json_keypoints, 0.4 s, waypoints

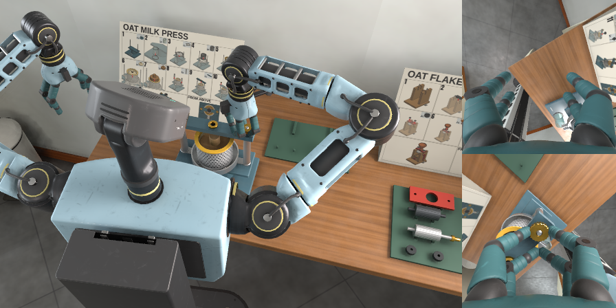R 358 -148 248, 1 -1 -100, -84 -54 0, 22, tips 18 -18 130, 19 20 130, -19 5 126, -19 -6 126. L 402 329 270, 0 0 -100, 79 -61 0, 84, tips 18 50 131, 19 -50 131, -19 -50 131, -19 50 131. Base. Camera -347 -229 1083, 59 9 -80, 13 -99 -2
{"right": {"points": [356.6, -147.8, 367.8, 375.1, -137.2, 247.9, 340.1, -159.8, 247.7], "thumb": [17.8, -18.2, 130.0], "index": [18.6, 19.6, 130.4], "middle": [-18.6, 5.3, 125.9], "ring": [-18.6, -5.6, 126.0]}, "left": {"points": [402.0, 328.3, 390.1, 442.5, 296.8, 269.9, 360.9, 360.4, 270.3], "thumb": [18.2, 49.7, 131.2], "index": [18.6, -50.0, 131.1], "middle": [-18.6, -49.7, 131.5], "ring": [-18.6, 49.7, 131.4]}, "base": [0.0, 0.0, 0.000]}

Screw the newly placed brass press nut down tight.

{"right": {"points": [375.6, -146.3, 368.4, 387.3, -154.9, 248.5, 364.4, -141.4, 248.3], "thumb": [18.2, 0.0, 122.4], "index": [18.6, -8.4, 117.4], "middle": [-18.6, -7.3, 118.7], "ring": [-18.6, 7.1, 118.8]}, "left": {"points": [401.9, 328.5, 390.1, 442.5, 297.0, 270.0, 360.9, 360.6, 270.3], "thumb": [18.2, 49.8, 131.2], "index": [18.6, -50.3, 131.6], "middle": [-18.6, -50.0, 131.4], "ring": [-18.6, 50.0, 131.3]}, "base": [0.0, 0.1, 0.000]}
